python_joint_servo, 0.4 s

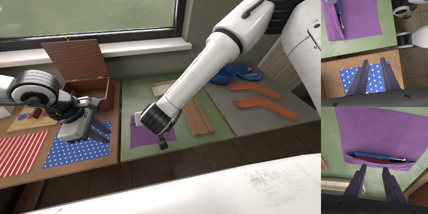R joints 115 3 -128 123 -122 66 -49, 429 -29 64, 57 -1 -82, 1 100 0, 40. L joints 118 50 -125 128 -80 62 -20, 349 169 89, 0 -14 -99, -100 1 0, 28. Torso joints 304. Base. Head -10 52. Camera 144 -13 496, 61 -11 -79, -17 -98 0
right.servo_j([2.005, 0.058, -2.225, 2.152, -2.121, 1.152, -0.863])
right.gripper.move(0.040)
left.servo_j([2.063, 0.868, -2.179, 2.241, -1.402, 1.077, -0.346])
left.gripper.move(0.028)
torso.move(0.304)
base.move(0.000, 0.000, 0.000)
head.move(-0.176, 0.908)

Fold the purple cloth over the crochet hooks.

right.servo_j([1.985, 0.073, -2.250, 2.074, -2.127, 1.104, -0.928])
right.gripper.move(0.035)
left.servo_j([2.062, 0.867, -2.180, 2.241, -1.404, 1.076, -0.346])
head.move(-0.177, 0.907)
